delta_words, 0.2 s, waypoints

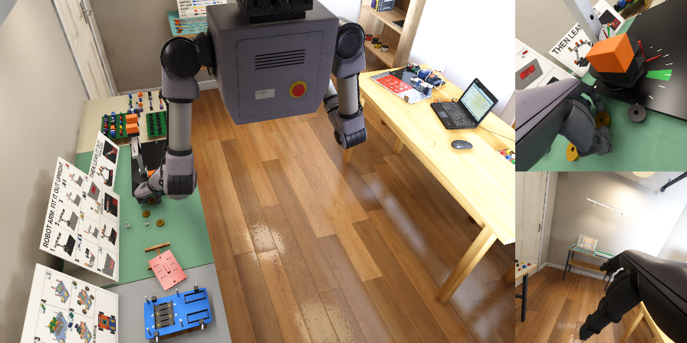R 171 700 1404, -37 86 35, -2 -38 92, 96, tips 15 -12 123, 26 105 124, 5 106 125, -16 106 122, -40 102 103. L -450 1124 1002, 0 100 0, 94 0 -33, 15, tips 16 -24 108, 23 -65 109, 5 -43 70, -11 -40 62, -27 -37 56. Base. Camera 1947, 0 69 73, 100 0 0

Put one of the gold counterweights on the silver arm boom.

L up 4 close 15t500496499i499506498m500500497r500500497l500500498 B500500500
